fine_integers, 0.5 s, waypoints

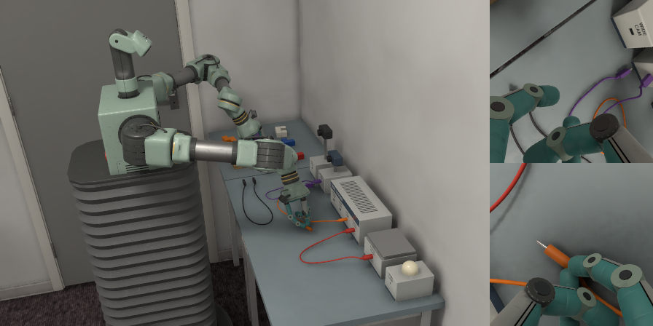R 538 -183 16, 17 -44 -88, -32 83 -47, 12, tips 0 28 103, 6 2 145, -7 2 145. L 479 177 138, 47 -2 -88, 88 -5 47, 31, tips 0 -29 103, 18 -10 146, -19 -10 146. Base. Camera 124 -1620 1033, 14 88 -46, 98 -19 -7
53805,-18254,1567,-5405,29123,-7225,1171,0,2826,10251,580,192,14481,-703,156,14512,47941,17652,13838,19967,18937,4765,3144,0,-2873,10280,1838,-1041,14646,-1857,-1045,14625,0,0,0

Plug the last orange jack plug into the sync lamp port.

54104,-19332,3567,-5527,29084,-7168,0,0,2833,10248,-329,115,14084,212,252,14151,47972,17663,13823,20022,18956,4928,3186,0,-2877,10274,1824,-1044,14650,-1856,-1055,14619,19,-1,8
